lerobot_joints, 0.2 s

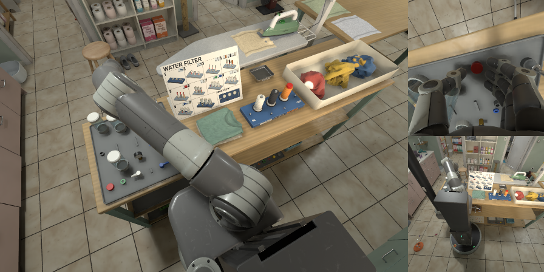R joints -30 72 -29 59 15 67 91, 746 197 53, 0 0 -100, -32 -95 0, 42, tips 0 -33 176, 30 31 178, 0 31 179, -30 31 178. Torso joints 902. Base. Head -26 60. Camera 0 128 894, 45 -22 -87, -44 -90 0
{"j1.pos": -30.1, "j2.pos": 71.7, "j3.pos": -29.1, "j4.pos": 58.5, "j5.pos": 15.0, "j6.pos": 66.8, "j7.pos": 90.7, "grip.pos": 27, "thumb_x.pos": 0.0, "thumb_y.pos": -33.4, "thumb_z.pos": 175.7, "index_x.pos": 30.3, "index_y.pos": 30.9, "index_z.pos": 177.7, "middle_x.pos": 0.0, "middle_y.pos": 31.4, "middle_z.pos": 178.6, "ring_x.pos": -30.3, "ring_y.pos": 31.4, "ring_z.pos": 178.1, "t1.pos": 901.8, "forward.pos": 0.0, "left.pos": 0.0, "turn_left.pos": 0.0, "pan.pos": -26.0, "tilt.pos": 59.9}

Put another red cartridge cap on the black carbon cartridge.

{"j1.pos": -29.6, "j2.pos": 72.8, "j3.pos": -28.8, "j4.pos": 57.8, "j5.pos": 15.3, "j6.pos": 66.5, "j7.pos": 90.5, "grip.pos": 26, "thumb_x.pos": 0.0, "thumb_y.pos": -31.5, "thumb_z.pos": 175.7, "index_x.pos": 30.3, "index_y.pos": 29.5, "index_z.pos": 177.8, "middle_x.pos": 0.0, "middle_y.pos": 28.8, "middle_z.pos": 178.1, "ring_x.pos": -30.3, "ring_y.pos": 29.5, "ring_z.pos": 178.2, "t1.pos": 901.7, "forward.pos": 0.0, "left.pos": 0.0, "turn_left.pos": 0.0, "pan.pos": -26.0, "tilt.pos": 59.9}
